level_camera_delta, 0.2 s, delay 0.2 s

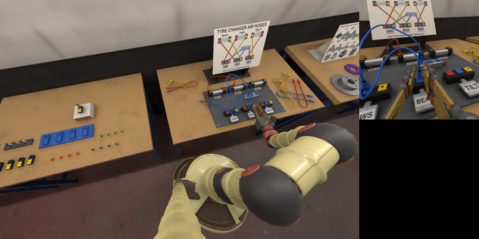R 552 762 445, -1 24 97, 100 0 1, 21. Base. Camera 864, 0 91 42, 100 0 0

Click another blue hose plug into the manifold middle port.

R500490497501501500500 B500500500
